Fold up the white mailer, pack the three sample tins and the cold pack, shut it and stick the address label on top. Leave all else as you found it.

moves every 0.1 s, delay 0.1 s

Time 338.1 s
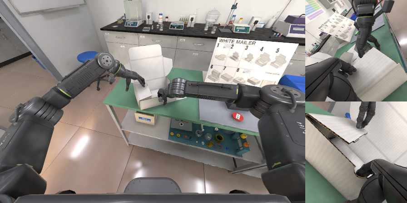C548 R513612349497600507462492592048t513509604i518570605m503570605r489568602l477570592e593560296 L474595357508600503406508468081t512510603i518412605m503411605r490410602l476412586e405571293 E500548

Ri500503500
Lm499501500
hold
hold
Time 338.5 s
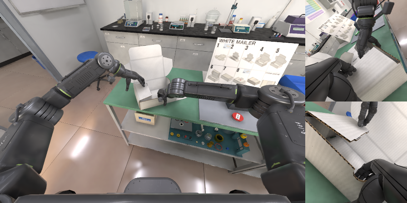C548 R513615349500600501461499592054t513506604i518572605m503573605r489573602l476575592e591561296 L474595357508600502406508468081t513510603i518412605m503412605r490410602l476412586e405571293 E500548

Lm500499500
hold
R500499499 Lm501499500
R500495499502500501500
R499490498505500503500t500499500 Lm501499500
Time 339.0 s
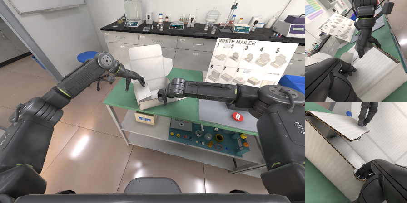C548 R513615349500600501461499592054t513506604i518573605m503573605r489573602l476575592e591561296 L474595357508600502406508468081t513510603i518412605m503412605r490410602l476412586e405571293 E500548

R498484497510500505500 Lm501498500
R498479497514501506500
R498478496517501507500
R498479496518501508500 Lm501499500
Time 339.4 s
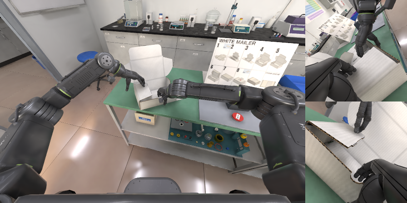C548 R512610349495599513462486591055t513505604i518573605m503573605r489573602l476575592e595561294 L474595357508600502406508468081t513510603i518412605m503411605r490410602l476412586e405571293 E500548

R498482496519501508500t500501500e511509491
R499485496519501508500
R498487495520500508500
R498488494520500508500
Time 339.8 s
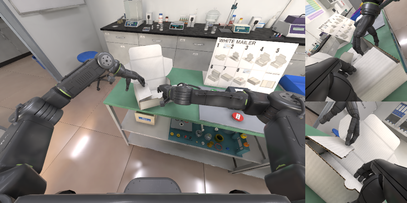C548 R511604349487594531465466587055t513506604i518573605m503573605r489573602l476575592e597563292 L474595357508600502406508468081t513510603i518412605m504410605r490410602l476412586e405571293 E500548

R497489493520500508500
R496489492520501508500
R491490491518502507500
R485489490515503506500e489517503
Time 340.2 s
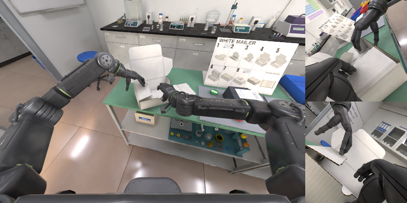C548 R510600348479583551469445577054t513506604i518573605m503573605r489573602l476575592e600570288 L474595357508600502406508468081t513510603i518412605m504410605r490410602l476412586e405571293 E500548

R480492490510503504500 Lm500499500
R476494491507503502500
R474497490
R474498490
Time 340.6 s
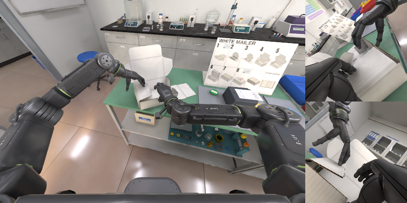C548 R503597345477574563475433569054t513506604i518573605m503573605r489573602l476575592e593576291 L474595357508600503406508468081t513510603i518412605m504410605r490410602l476412586e405571293 E500548

R473499489 Lm499500500
R474500490e475506513
R481503493497500500500
R489505496495500499500
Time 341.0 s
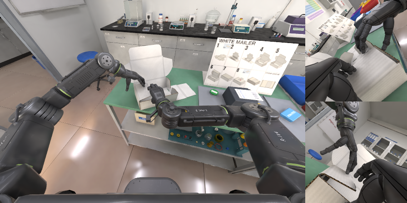C548 R495597342478573564476432569054t513506604i518573605m503573605r489573602l476575592e587578294 L474595357508600503406508468081t513510603i518412605m504410605r490410602l476412586e405571293 E500548

R496505498495500499500
hold
hold
Lm500501500
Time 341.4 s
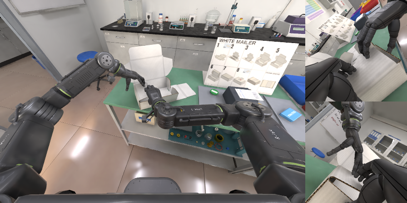C548 R493598341478577561475436572054t513506604i518573605m503573605r489573602l476575592e584578296 L474595357508600502406508468081t513510603i518412605m503410605r490410602l476412586e405571293 E500548

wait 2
R500501501
R499503501 L500499498
R499505501 L496494497499498498500
R500505501 L492489496497495496500m500501500
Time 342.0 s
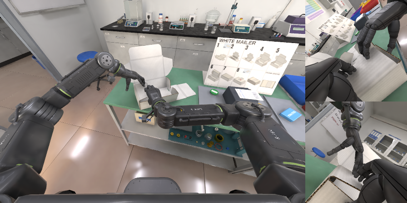C548 R493598342478577560475436572054t513506604i518573605m503573605r489573602l476575592e584578296 L474595357508600503406508468081t513510603i518412605m503410605r490410602l476412586e405571293 E500548

L485486494494492492500
L481487493492489489500
L478492493491487487500
L478497493490487486500
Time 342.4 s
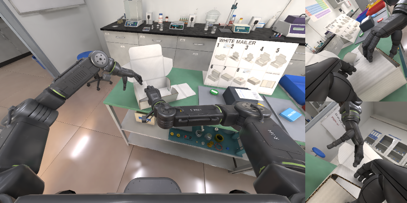C548 R492600342478576561475436572055t513506604i518573605m503574605r489573602l476575592e584579296 L470591355515599498409513460081t513510603i518412605m503411605r490410602l476412586e401571290 E500548

L478499494490486486500
Rm501498500 L479500494490487486500
L480501495490486486500
L481502495490486486500
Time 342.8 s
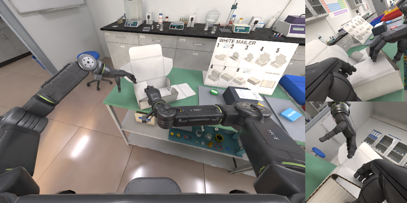C548 R493600342478576561475436572055t513506604i518573605m503574605r489573602l476575592e584579296 L463590353534594490421523443081t513510603i518412605m503411605r490410602l476412586e393575282 E500548

Rt500500501 L482503496490486486500
L484502497490487486500
L486503499490487486500
Rm500497500 L487504500490487486500
